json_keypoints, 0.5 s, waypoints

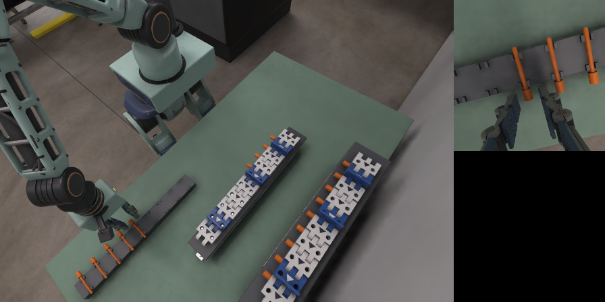R 252 -389 44, 0 0 -100, 1 -100 0, 30. Base. Camera 598 -273 708, -36 30 -88, 74 66 -8
{"arm": {"points": [252.5, -389.2, 163.9, 251.9, -363.9, 43.9, 252.3, -414.2, 43.8]}, "base": [0.0, 0.0, 0.000]}

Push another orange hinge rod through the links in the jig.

{"arm": {"points": [253.0, -388.7, 160.9, 252.9, -378.8, 40.8, 253.3, -399.2, 40.9]}, "base": [-0.4, -0.7, 0.000]}
